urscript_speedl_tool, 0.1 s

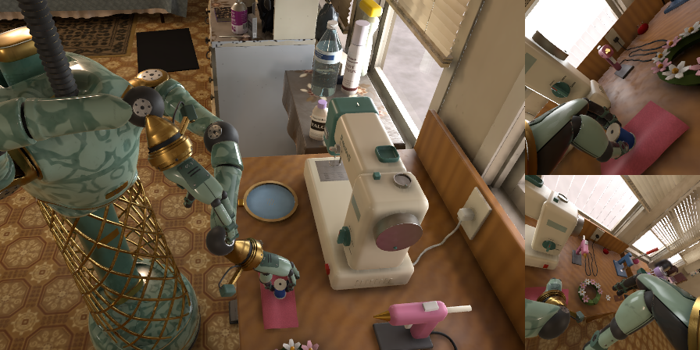R -75 493 400, 0 100 0, 77 0 -64, 81, tips 13 -10 103, 18 89 104, 3 90 105. L 55 773 441, 14 99 1, -99 14 -9, 20, tips 13 -21 105, 20 -54 106, 5 -53 105. Camera 808, 1 70 71, 100 -2 0

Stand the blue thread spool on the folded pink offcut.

speedl(in_tool([0.000, 0.000, 0.000, 0.00, 0.00, 0.00]), a=5) # right
rq_move(0) # right
set_thumb([0.000, 0.000, 0.000]) # right
set_index([0.000, 0.000, 0.000]) # right
set_middle([0.000, 0.000, 0.000]) # right
speedl(in_tool([-0.001, 0.003, 0.004, 0.00, 0.00, 0.00]), a=5) # left
rq_move(239) # left
set_thumb([0.000, 0.000, 0.000]) # left
set_index([0.000, 0.000, 0.000]) # left
set_middle([0.000, 0.000, 0.000]) # left
